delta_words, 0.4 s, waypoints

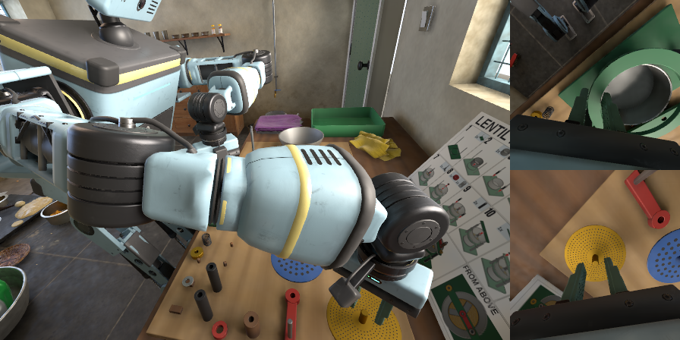R 149 401 200, 0 100 0, -75 0 66, 31. L -124 356 543, 1 100 0, 89 -1 45, 23. Base. Camera 1265, -5 52 85, 100 9 0

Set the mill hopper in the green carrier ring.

R down 30 away 2 tipaway 0 L down 1 tipaway 0 open 9 B500500500
